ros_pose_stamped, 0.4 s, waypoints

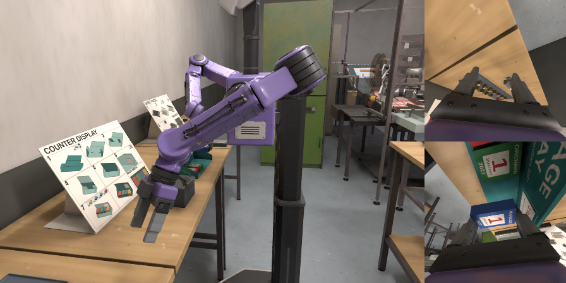R 285 -140 982, -4 -46 -89, 100 -10 0, 79. L 281 594 993, 33 33 -89, -70 71 0, 70. Base. Camera 12 1158 1374, 16 -95 -27, -99 -16 -3
right_pose: {position: {x: 0.2850, y: -0.1402, z: 0.9820}, orientation: {x: 0.720, y: 0.652, z: -0.175, w: 0.161}}
right_gripper: {position: 0.0793}
left_pose: {position: {x: 0.2810, y: 0.5940, z: 0.9928}, orientation: {x: -0.366, y: 0.899, z: 0.093, w: 0.221}}
left_gripper: {position: 0.0703}
base: {forward: 0.0000, left: 0.0000, turn_left: 0.000}

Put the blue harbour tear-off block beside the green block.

right_pose: {position: {x: 0.2866, y: -0.1393, z: 0.9373}, orientation: {x: 0.720, y: 0.653, z: -0.172, w: 0.160}}
right_gripper: {position: 0.0734}
left_pose: {position: {x: 0.2810, y: 0.5942, z: 0.9926}, orientation: {x: -0.366, y: 0.899, z: 0.093, w: 0.221}}
